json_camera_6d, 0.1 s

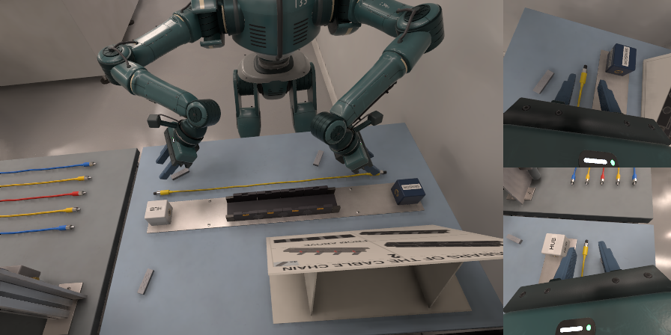R -239 0 718, -62 60 50, -35 -79 51, 42. L 321 -12 717, 73 36 58, 6 81 -58, 42. Base. Camera 673, -8 -57 -82
{"right": {"position": [-0.239, 0.000, 0.718], "rotation": [-0.702, -0.140, -0.698, -0.349, -0.786, 0.509], "gripper": 0.042}, "left": {"position": [0.321, -0.012, 0.717], "rotation": [0.685, -0.453, -0.570, 0.057, 0.814, -0.579], "gripper": 0.042}, "base": [0.000, 0.000, 0.000]}

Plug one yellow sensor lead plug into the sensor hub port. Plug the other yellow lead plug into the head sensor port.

{"right": {"position": [-0.237, 0.018, 0.728], "rotation": [-0.759, -0.233, -0.609, -0.197, -0.808, 0.555], "gripper": 0.042}, "left": {"position": [0.321, -0.012, 0.716], "rotation": [0.685, -0.453, -0.571, 0.056, 0.813, -0.579], "gripper": 0.042}, "base": [0.000, 0.000, 0.000]}
